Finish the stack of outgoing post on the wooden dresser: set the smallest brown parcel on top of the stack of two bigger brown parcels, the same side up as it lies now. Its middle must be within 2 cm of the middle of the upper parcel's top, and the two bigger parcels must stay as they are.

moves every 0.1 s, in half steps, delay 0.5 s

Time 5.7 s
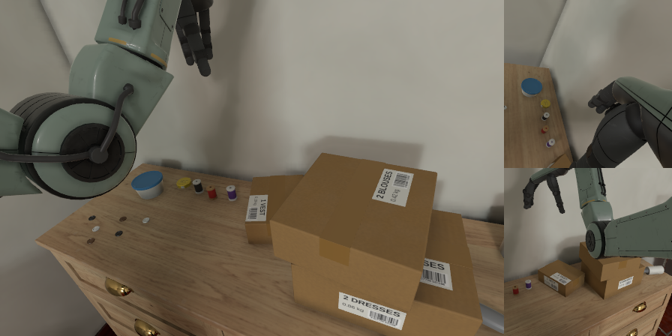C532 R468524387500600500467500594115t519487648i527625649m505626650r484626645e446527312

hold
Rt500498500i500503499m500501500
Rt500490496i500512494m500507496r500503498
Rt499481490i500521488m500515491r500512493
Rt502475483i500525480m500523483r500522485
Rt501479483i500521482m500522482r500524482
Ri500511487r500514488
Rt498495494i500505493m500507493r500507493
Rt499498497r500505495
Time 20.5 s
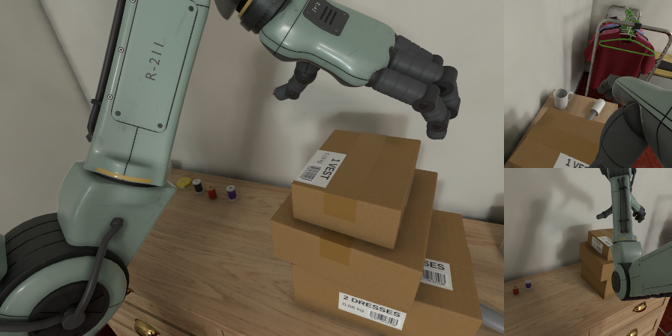C532 R526537335519590539585505447115t519457626i528655626m505656626r484656622e445551288

hold
hold
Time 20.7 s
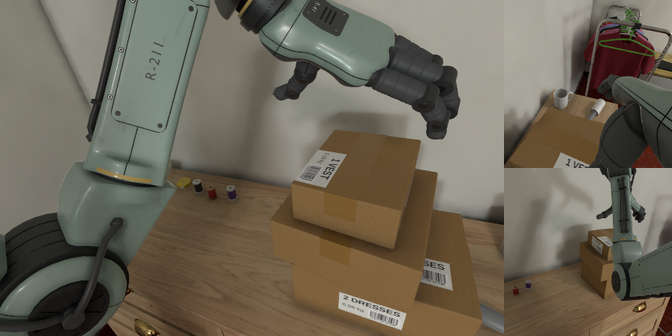C532 R526537335519590539585505447115t519457626i528655626m505656626r484656622e445551288

done
